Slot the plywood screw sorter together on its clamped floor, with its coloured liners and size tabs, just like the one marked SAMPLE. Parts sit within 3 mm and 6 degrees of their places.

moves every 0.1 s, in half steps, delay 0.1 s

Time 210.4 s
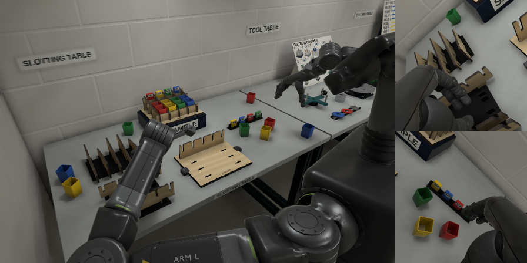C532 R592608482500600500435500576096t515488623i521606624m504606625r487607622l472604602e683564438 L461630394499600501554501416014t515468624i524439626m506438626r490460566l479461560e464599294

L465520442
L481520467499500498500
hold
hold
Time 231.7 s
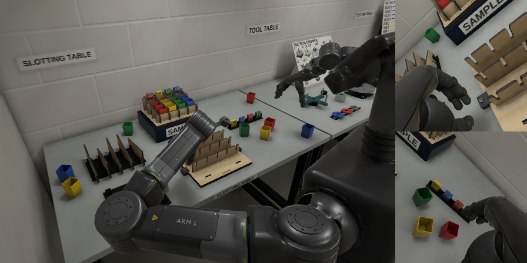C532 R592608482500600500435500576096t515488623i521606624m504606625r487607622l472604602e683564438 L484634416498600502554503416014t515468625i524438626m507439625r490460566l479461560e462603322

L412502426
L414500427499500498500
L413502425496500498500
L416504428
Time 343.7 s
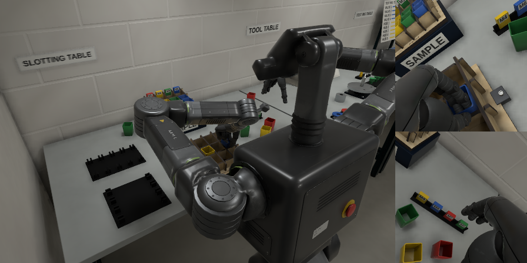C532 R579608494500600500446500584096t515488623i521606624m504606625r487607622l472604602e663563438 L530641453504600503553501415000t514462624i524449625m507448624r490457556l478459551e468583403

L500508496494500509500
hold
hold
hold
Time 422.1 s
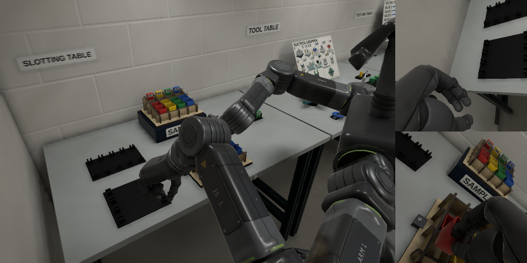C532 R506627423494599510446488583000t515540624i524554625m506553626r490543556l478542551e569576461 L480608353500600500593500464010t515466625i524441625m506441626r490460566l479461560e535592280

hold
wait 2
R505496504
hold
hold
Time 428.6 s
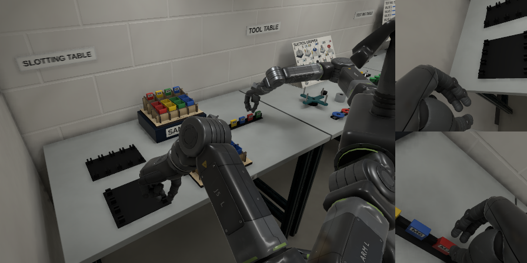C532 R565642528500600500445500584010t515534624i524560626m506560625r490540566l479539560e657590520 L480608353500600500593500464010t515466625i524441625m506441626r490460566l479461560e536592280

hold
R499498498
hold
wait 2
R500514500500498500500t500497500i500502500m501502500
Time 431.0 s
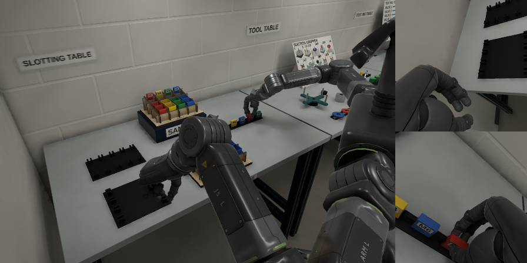C532 R564649528500600500445500583008t515535624i524558626m506558625r490540563l479539557e656592520 L480608353500600500593500464010t515466625i524441625m506441626r490460566l479461560e536592280

R500460500t501513496r500500497
R497440495r500500497l500500498
R489430486
R472438471r500501497l500500498e465470501
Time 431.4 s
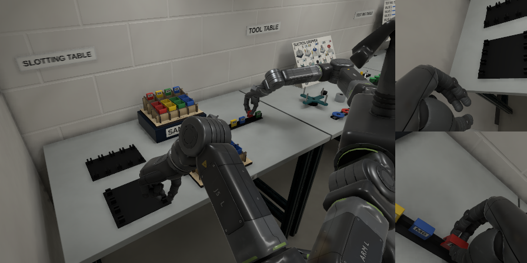C532 R563639526500600500445500583008t515535624i524557625m507558625r490540559l479540553e655590520 L480608353500600500593500464010t515466625i524441625m506441626r490460566l479461560e536592280

R450452452
R433468434
R424476423r499501499l500501499
R419480419e394478487
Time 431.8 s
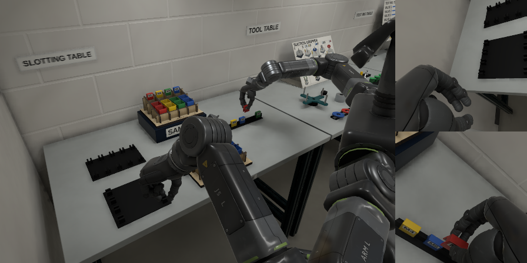C532 R553632516500600500445500583008t515535624i524557625m507558625r490541557l479540552e640585520 L480608353500600500593500464010t515466625i524441625m506441626r490460566l479461560e536591280

R415482417501500502500e388472477
R418482417r500502499l500501499
R416482414
R417484416
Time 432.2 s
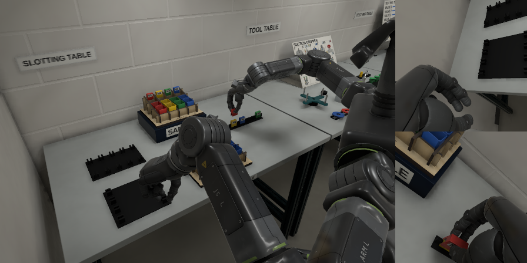C532 R536628499500600501445499583008t515535624i524557625m507558625r490543556l478541551e618580514 L480609353500600500593500464010t515466625i524441625m506441626r490460566l479461560e536591280

R419484419501502502500e397486448
R418482417e402484440
R420482416e406484432
R420482416e408488424
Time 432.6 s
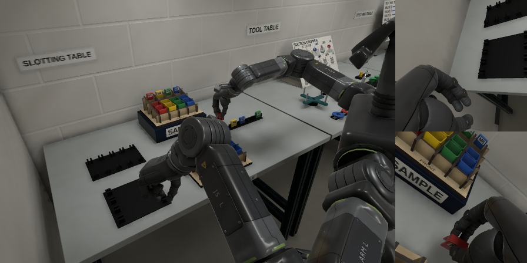C532 R518625482499600501445499584008t515535624i524557625m507558625r490543556l478542551e597577502 L479609353500600500593500464010t515466625i524441625m506441626r490460566l479461560e536591280

R421484418e415494419
R418484417e419496412
R418484417e423498402
R422496420501500502500e429504398
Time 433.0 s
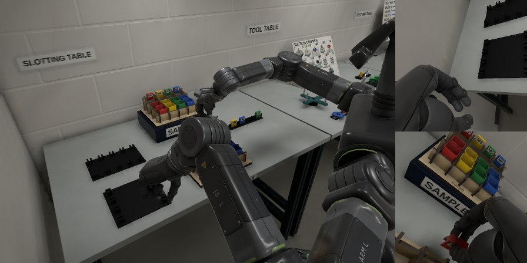C532 R501622465500600501445499584008t515535624i524557625m507558625r490543556l478542551e581576484 L480608353500600500593500464010t515466625i524441625m506441626r490460566l479461560e536591280

R432512427
R450532449
R478542476
R496538498
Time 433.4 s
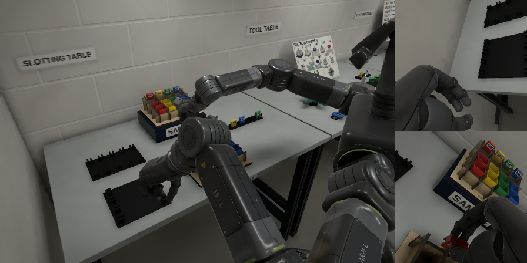C532 R488626452500600501445499584008t515535624i524557625m507558625r490543556l478542551e572580470 L479609353500600500593500464010t515466625i524441625m506441626r490460566l479461560e536592280

R505520504
hold
hold
Rt502514496m499494498
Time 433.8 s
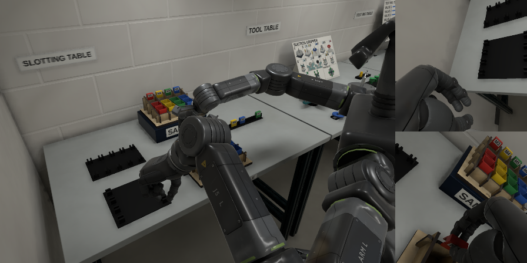C532 R488630452499600501445498584008t515535624i524557625m507558625r490543556l478542551e572582471 L480608353500600500593500464010t515466625i524441625m506441626r490460566l479461560e536592280

hold
hold
hold
R504496502
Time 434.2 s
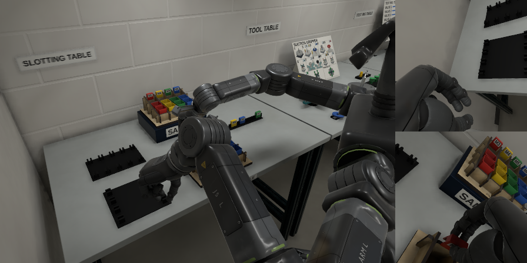C532 R488630452499600501445498584008t515535624i524557625m506558626r490543556l478542551e572582471 L480609353500600500593500464010t515466625i524441625m506441626r490460566l479461560e536592280

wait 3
R503506501
R503512501499500498500
R503518501
R503518501
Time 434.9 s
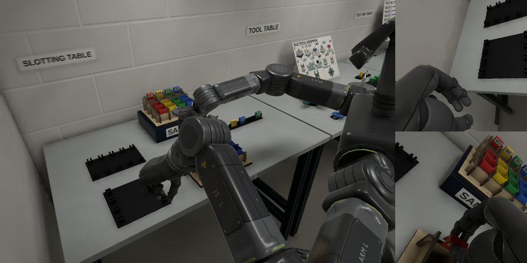C532 R488632452500600501445499584008t515535624i524557625m506558626r490543556l478542551e572583471 L480609353500600500593500464010t515466625i524441625m506441626r490460566l479461560e536592280

R503520501
R503518501
R503510501
R503502501
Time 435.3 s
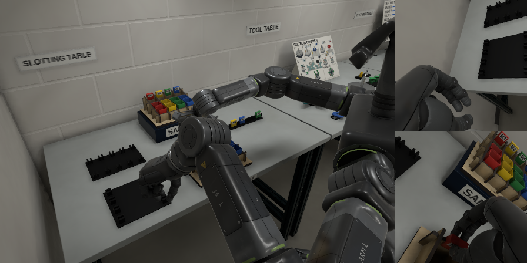C532 R488636452500600501445499584007t515535624i524557625m506558625r490543556l478542551e571585471 L480609353500600500593500464010t515466625i524441625m506441626r490460566l479461560e536592280

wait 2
Rt501507498i499496499m500497499
Rt501500500i500500501m500499500
Rt500499500i500501500m500501500
Rt500499500i500502500m500502500
Rt500498500i500502499m500503500
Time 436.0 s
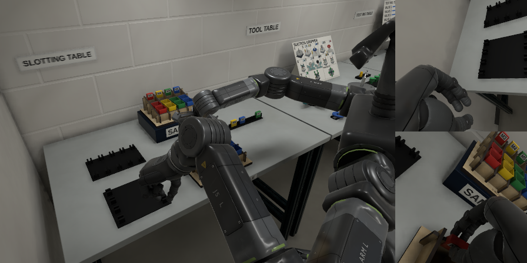C532 R488636452500600501445499584011t515533625i524559626m506559626r490543556l478542551e571585471 L480609353500600500593500464010t515466625i524441625m506441626r490460566l479461560e536592280

Rt500498500i500503500m500503500
Rt500495500i500506500m500506500r500498504l500499503
Rt500497500r500499503
Rt500498500m500503500r500498507l501498506
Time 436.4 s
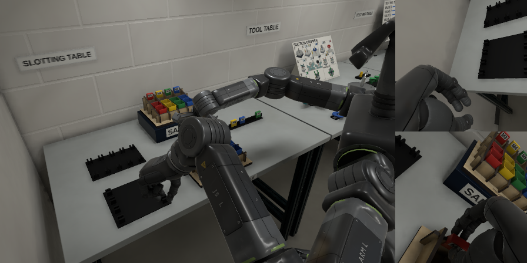C532 R488637452500600501445499584021t515529625i524564626m506565626r490542558l478541553e571585471 L480609353500600500593500464010t515466625i524441625m506441626r490460566l479461560e536592280

Ri499501500r500500504l500499504
R503484501r500500504l500500503
R503460501r500500502l500500502
R512442511r500500502
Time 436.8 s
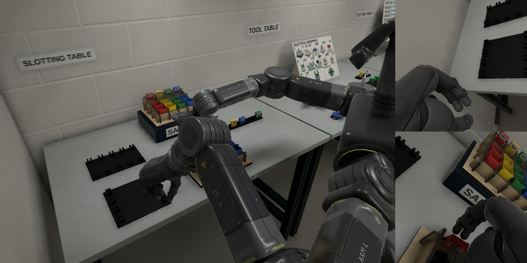C532 R488634452500600501445499584022t515529625i523565626m506566626r490541564l478540557e571584471 L480609353500600500593500464010t515466625i524441625m506441626r490460566l479461560e536592280

R527438528
R547456551498500501500r500499501l501500501
R566482572r500499501
R576506584
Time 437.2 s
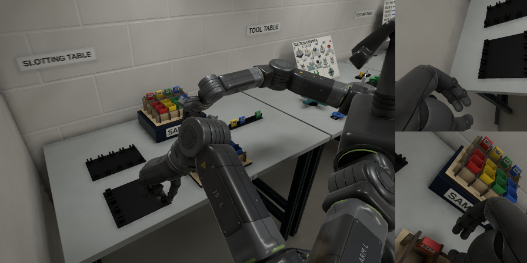C532 R496625461499600501445499584022t515529625i523565626m506566626r490541565l479539559e578580483 L480609353500600500593500464010t515466625i524441625m506441626r490460566l479461560e536591280

R579516589r500500501l500500501e570504590
R581520588r500500501e576504584
R583520587e583508580
R581520585499500498500e581514569
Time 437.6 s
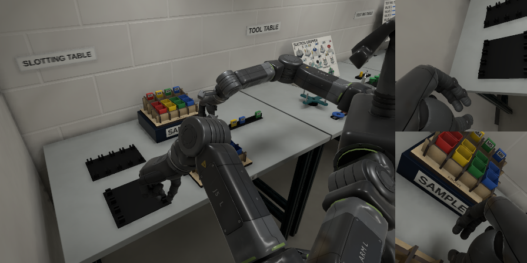C532 R514630481499600500445499584022t515529625i523565626m506566626r490540566l478539560e594581500 L480609353500600500593500464010t515466625i524441625m506441626r490460566l479461560e536592280

R582520590e587516565
R580522591e593516559
R579522589e595512551
R578522588
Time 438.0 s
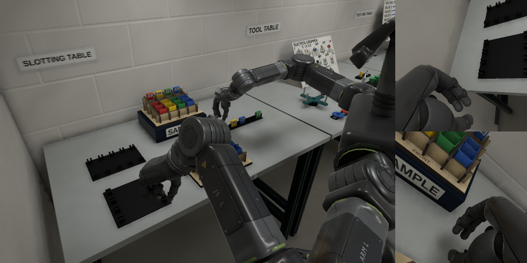C532 R528634497499600500445500584022t515529625i523565626m506566626r490540566l478539560e613584513 L480609353500600500593500464010t515466625i524441625m506441626r490460566l479461560e536592280

R578526583
R566530569
R547530551
R526524529
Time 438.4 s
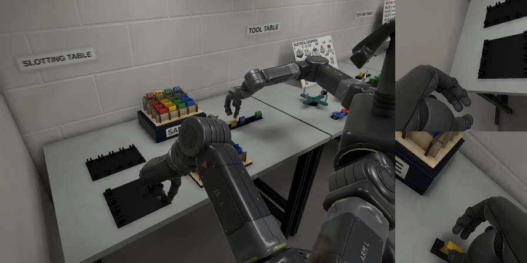C532 R541640512500600500445500584022t515529625i523565626m506566626r490540566l478539560e629588519 L480608353500600500593500464010t515466625i524441625m506441626r490460566l479461560e536592280

R511512510
R504502502
hold
hold
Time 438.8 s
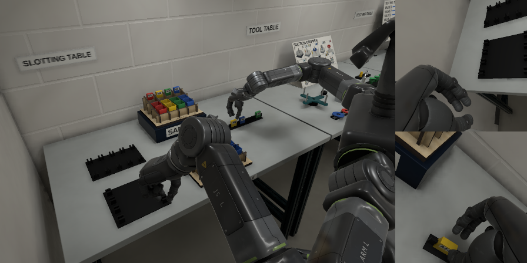C532 R542641513500600500445500584022t515529625i523565626m506566626r490540566l478539560e631589519 L480609353500600500593500464010t515466625i524441625m506441626r490460566l479461560e536592280

R500514500499498498500
R498528501
R498536501
R500532500e494508499
R502520499
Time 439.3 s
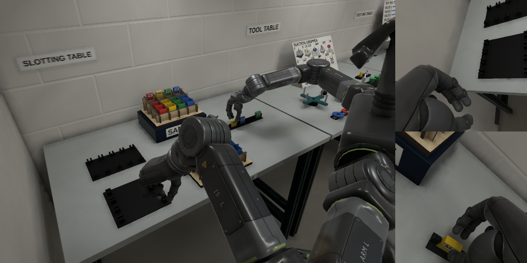C532 R541647513501600500445501583022t515529625i523565626m506566626r490540566l478539560e630592519 L480608353500600500593500464010t515466625i524441625m506441626r490460566l479461560e536592280

hold
hold
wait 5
R502500499t500505500i500494500m500494500
hold
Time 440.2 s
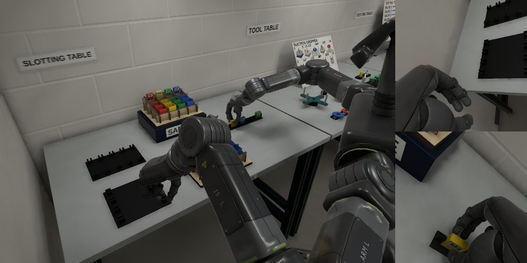C532 R541649513501600500445501583020t515529625i523564626m506564626r490540566l478539560e630592519 L480608353500600500593500464010t515466625i524441625m506441626r490460566l479461560e536591280

Rt500505500i500493500m500494500
R501498502t500505500i500493500m500494500
Rt500505500i500497500m500494500
Rt500503499i500497499m500498499
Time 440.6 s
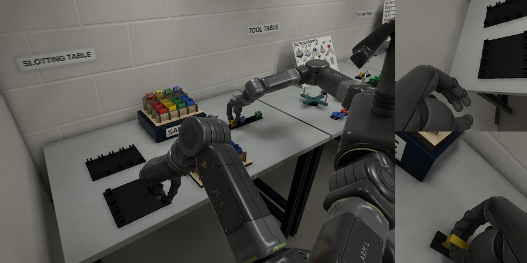C532 R541649513501600500445500583009t515534625i524558627m507558627r490540566l478539560e629592519 L480608353500600500593500464010t515466625i524441625m506441626r490460566l479461560e536591280

Rt501509497i499495498m499496497r500500498l500500498
Rt501514495i498492497m499494496r500500497
Rt501515495i498492497r500500497l501500497
R503496501t501516495i498491497m500492497r500500497
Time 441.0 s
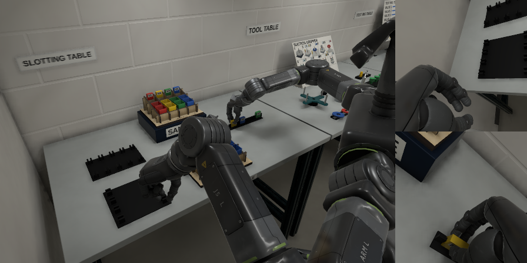C532 R541649513501600500445501583008t515535624i523558626m506558626r490540564l479539558e629592519 L480608353500600500593500464010t515466625i524441625m506441626r490460566l479461560e536591280

R503482501t502515495r500500497l501501498
R503460501r500500497l501500498
R496442491r500500497l500500498
R485438476
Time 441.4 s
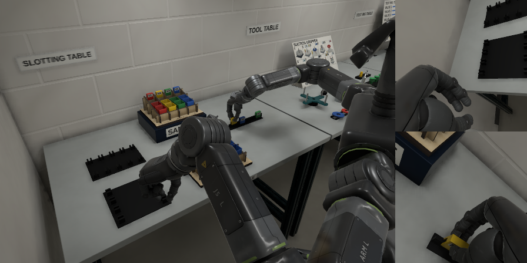C532 R541643512500600500445501583007t515535624i523557626m507557626r490540560l479540555e629589519 L480608353500600500593500464010t515466625i524441625m506441626r490460566l479461560e536591280

R468442459r500501497l500500498
R454450439e436470479
R442460425501500502500l500501498e421470470
R436466415e410472460
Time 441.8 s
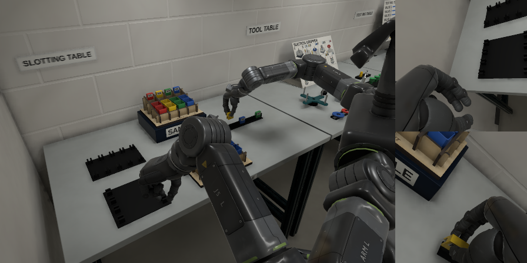C532 R532633501500600500445500583007t515535624i523557626m507557626r490541557l479540553e618584515 L480608353500600500593500464010t515466625i524441625m506441626r490460566l479461560e536591280

R432468410r499501499l500501499
R432470410
R431468411501500502500
R432468410i499491497r500501499l500501499e413482432
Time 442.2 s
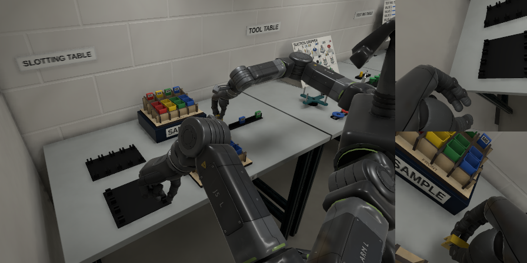C532 R518627483500600500445500583007t515535624i523557626m507557626r490542557l478541552e599580505 L479609353500600500593500464010t515466625i524441625m506441626r490460566l479461560e536591280

R432470410501502502500e418478425
R432472410e420482416
R436488415501500502500e428494418
R446510428e442506428
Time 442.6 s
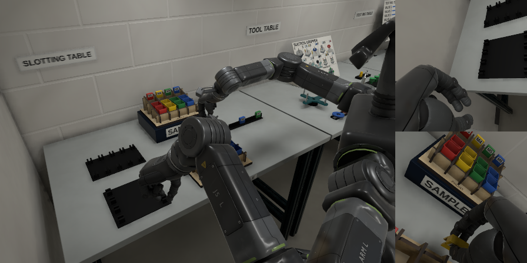C532 R503622465500600501445499584007t515535624i524557626m507558626r490543556l478542551e583577489 L479608353500600500593500464010t515466625i524441625m506441626r490460566l479461560e536592280

R463532450
R483542478
R498538497
R504520502
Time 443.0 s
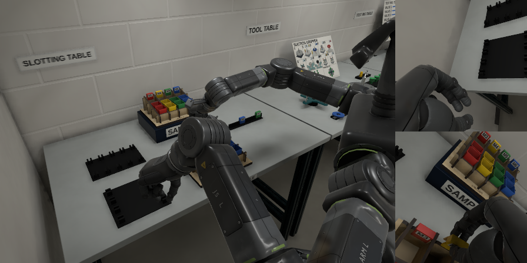C532 R498630458499600501445499584007t515535624i524557626m507558626r490543556l478542551e578581482 L480609353500600500593500464010t515466625i524441625m506441626r490460566l479461560e536591280

hold
hold
hold
R501504502500502500500
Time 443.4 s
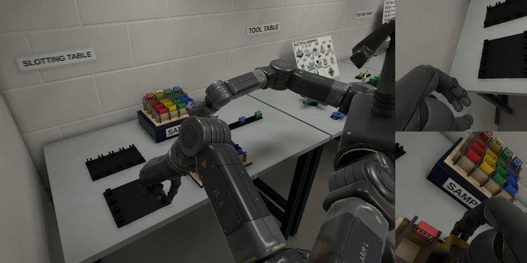C532 R498630458499600501445498584007t515535624i524557626m507558626r490543556l478542551e578582483 L480608353500600500593500464010t515466625i524441625m506441626r490460566l479461560e536591280

R500512504
R500518504
R501518502
R503518501
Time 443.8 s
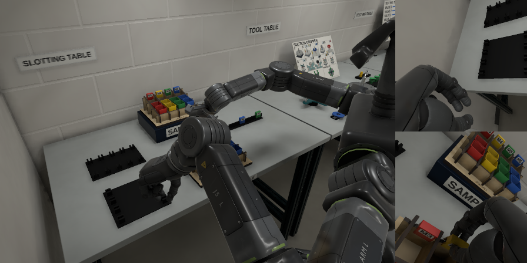C532 R498634459499600501446498584007t515535624i524557626m507557626r490543556l478542551e578583483 L480609353500600500593500464010t515466625i524441625m506441626r490460566l479461560e536591280

R503518501
R503510501
hold
hold
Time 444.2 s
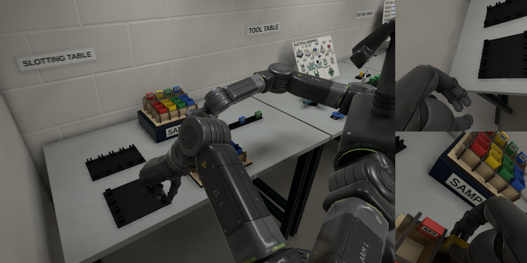C532 R498636459499600501446498584007t515535624i524557626m507558626r490543556l478542551e578585483 L480608353500600500593500464010t515466625i524441625m506441626r490460566l479461560e536591280

Rt502511496i499493497m499494497
Rt501504499i500498499m500498499
Rt500499500i500501500m500501500
R503500501t500499500i500502500m500502500
Rt500499500i499502500m500502500
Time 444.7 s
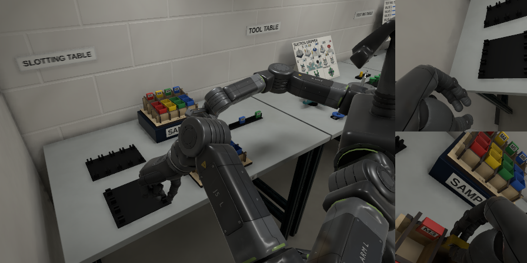C532 R498636459499600501446498584010t515533625i525558626m507559626r490543556l478542551e577585483 L480609353500600500593500464010t515466625i524441625m506441626r490460566l479461560e536591280

Rt500498500i500503500m500502500
Rt500495500i500507500m500506500r500499501l500499501
Rt500495500i500506500r500497503l500500503
Rt500497500r500498506l500499504
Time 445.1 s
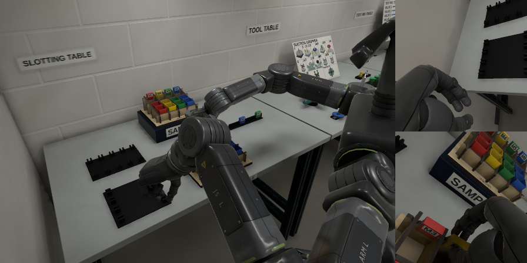C532 R498637459499600501446498584018t515530625i524563626m507563626r490542556l478541551e578585483 L480609353500600500593500464010t515466625i524441625m506441626r490460566l479461560e536591280

Rl501498506
R503494501r500500503
R503474501r500500502l500500502
R505454504i500499500r500500502l500500502
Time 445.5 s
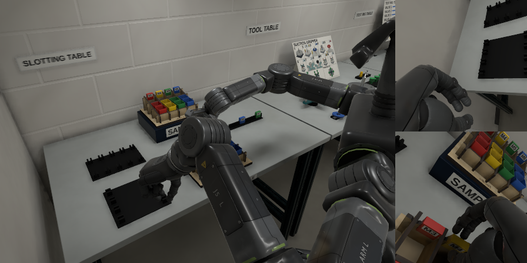C532 R498635459499600501446498584023t515528625i524566626m507565626r490540562l478540558e578584483 L480609353500600500593500464010t515466625i524441625m506441626r490460566l479461560e536591280

R518444517r500500502e516466514
R538448533r500500502
R559466555r500500502
R572488568
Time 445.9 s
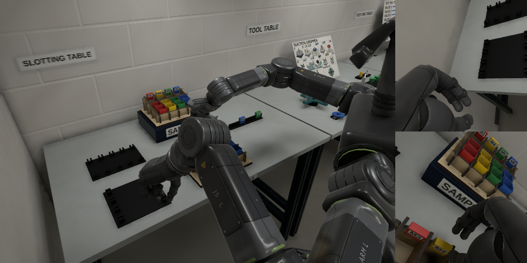C532 R504626464499600501446498584022t515528625i524565626m507565626r490540565l478540559e583579489 L480609353500600500593500464010t515466625i524441625m506441626r490460566l479461560e536591280

R580504579e573500576
R579510578499500498500e576502570
R582512578e581508567
R583512577e584508560
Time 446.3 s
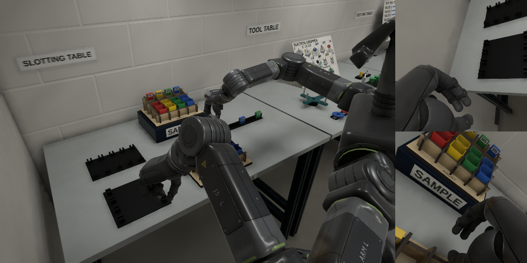C532 R518627478499600501446498584022t515528625i524565626m507565626r490540566l478540559e599580504 L480608353500600500593500464010t515466625i524441625m506441626r490460566l479461560e536591280

R582514578
R580512577
R580514577
R582512578
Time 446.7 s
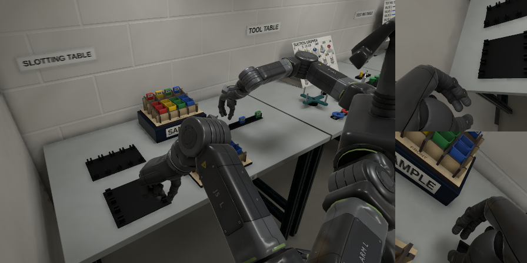C532 R534630494499600501446499584022t515528625i524565626m507565626r490540566l478540559e618583515 L480608353500600500593500464010t515466625i524441625m506441626r490460566l479461560e536592280

R582512578e605510530
R582512578
R582512578499500498500
R582514578
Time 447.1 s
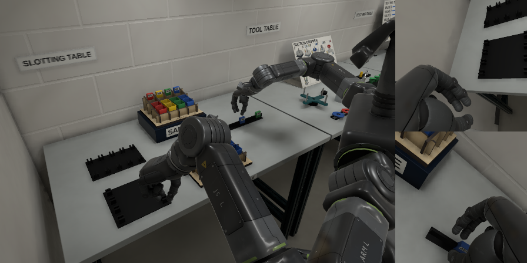C532 R550633510499600501446499584022t515528625i524565626m507565626r490540566l478540559e640586520 L480608353500600500593500464010t515466625i524441625m506441626r490460566l479461560e536591280

R579514578
R580516577
R578520573
R571522569
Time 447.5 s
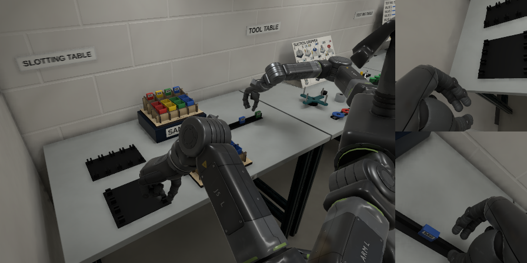C532 R566636525500600500446500584022t515528625i524565626m507565626r490540566l478540559e660590519 L480608353500600500593500464010t515466625i524441625m506441626r490460566l479461560e536592280

R554524553
R533524533
R517516515500500500500
hold
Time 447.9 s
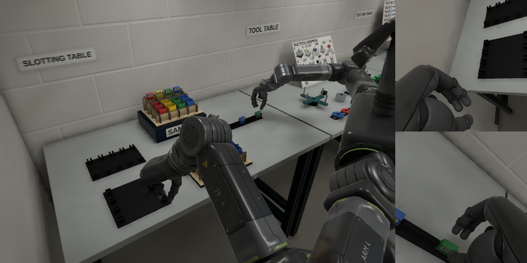C532 R576641535500600500446500584022t515528625i524565626m507565626r490540566l478540559e669593518 L480608353500600500593500464010t515466625i524441625m506441626r490460566l479461560e536592280

hold
hold
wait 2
R497500499
hold
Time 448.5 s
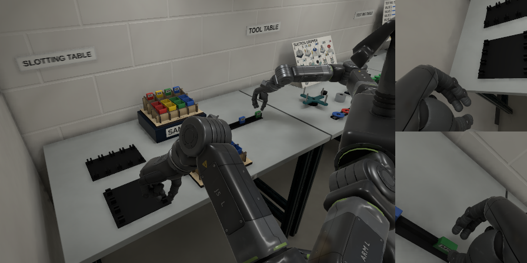C532 R575642535500600500446500584022t515528625i524565626m507565626r490540566l478540559e669593518 L480608353500600500593500464010t515466625i524441625m506441626r490460566l479461560e536591280

hold
hold
R501512502
R501528502498498501500
R501536502
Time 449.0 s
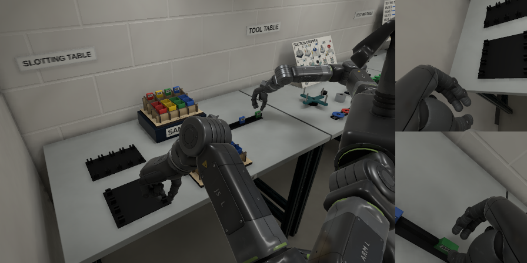C532 R575644535500600500445500584022t515528625i524565626m507565626r490540566l478540559e669594518 L480608353500600500593500464010t515466625i524441625m506441626r490460566l479461560e536591280

R501532502500498500500e496500500
R500518500
hold
hold
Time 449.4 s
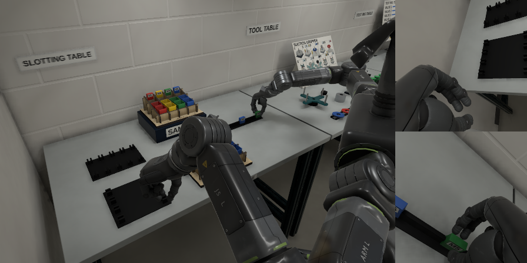C532 R575649535500600500444500583022t515528625i524565626m507565626r490540566l478540559e669594518 L480608353500600500593500464010t515466625i524441625m506441626r490460566l479461560e536592280

hold
R500500500t500506500i500493500m500494500
hold
Rt500506499i500493499m500493499
Rt500505499i500493499m500493499
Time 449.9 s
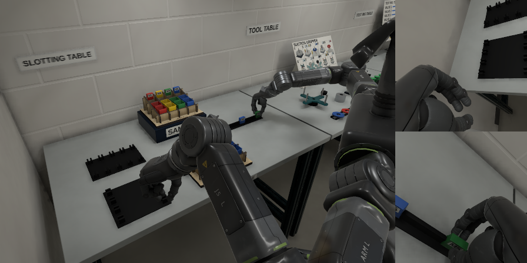C532 R575649535500600500444500583012t515533625i524559626m507560626r490540566l478540559e669594518 L480608353500600500593500464010t515466625i524441625m506441626r490460566l479461560e536592280

Rt500500499i499498500m500494500
Rt500503499i499497499m499498499
Rt501509498i498495498m499497498r500500498l501500499
Rt502515496i499493497m499495496r500500497l501500497
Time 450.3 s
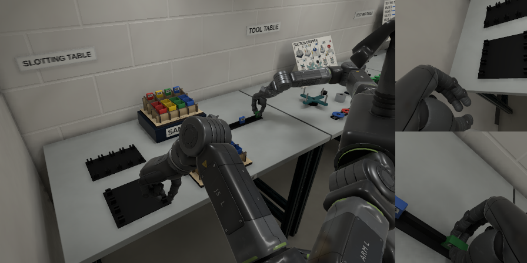C532 R575649535500600500444500583009t515533624i524557626m506557626r490540565l478540559e668594518 L480608353500600500593500464010t515466625i524441625m506441626r490460566l479461560e536592280

R502498499
R502496499t501514495i498491497m500493496r500500497l501500498
R502482499m500493497r500500497l501500498
R500460500l500500498
